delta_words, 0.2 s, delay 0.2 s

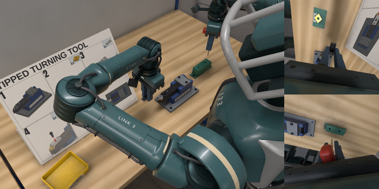R 271 625 835, 0 100 0, 33 0 94, 17. L 23 691 625, 0 100 0, -67 0 74, 16. Base. Camera 785, 0 74 67, 100 -1 0

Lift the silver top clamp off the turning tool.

R right 0 close 17 L left 9 down 61 near 6 tipaway 0 close 16
